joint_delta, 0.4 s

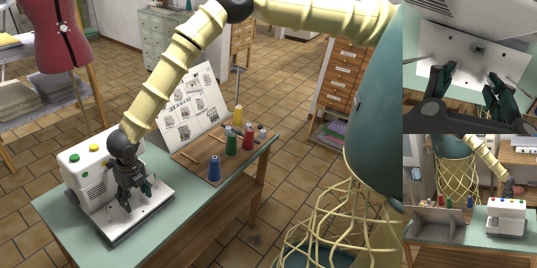R joints 105 -17 31 68 -39 -44 79, 783 223 91, 0 0 -100, -43 -90 0, 69. Torso joints 780. Camera 402 704 794, 24 -76 -61, -95 -30 0

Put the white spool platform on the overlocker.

R499499498499499503501490
